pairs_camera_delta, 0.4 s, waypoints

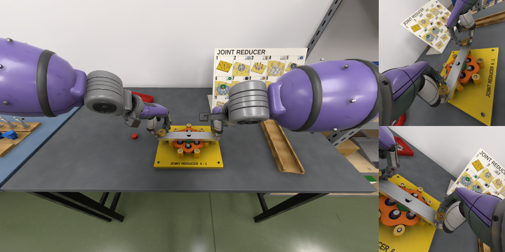R 95 22 453, -1 71 71, 0 -71 71, 21, tips 17 29 124, 24 65 125, 6 65 125, -10 43 56. L -103 21 456, -2 71 70, -64 53 -55, 20, tips 14 -30 124, 24 -66 125, 6 -63 125, -10 -43 56. Base. Head 0 45. Camera 418, 0 -71 -71

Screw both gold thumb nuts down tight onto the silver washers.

R: position x=+2 y=+0 z=+0 rotation rx=+0.1 ry=+21.6 rz=+21.4 grip=-15 thumb thumb_x=+1 thumb_y=+30 thumb_z=-12 index index_x=-2 index_y=-13 index_z=-4 middle middle_x=+0 middle_y=-14 middle_z=-6 ring ring_x=+0 ring_y=-1 ring_z=+0 | L: position x=+6 y=+1 z=-2 rotation rx=-0.3 ry=+22.4 rz=+21.1 grip=-15 thumb thumb_x=+7 thumb_y=-21 thumb_z=-7 index index_x=-1 index_y=+13 index_z=-4 middle middle_x=+0 middle_y=+8 middle_z=-3 ring ring_x=+0 ring_y=+0 ring_z=+0 | base forward=+0 left=+0 turn_left=+0.0 | head pan=+0.1 tilt=-0.1
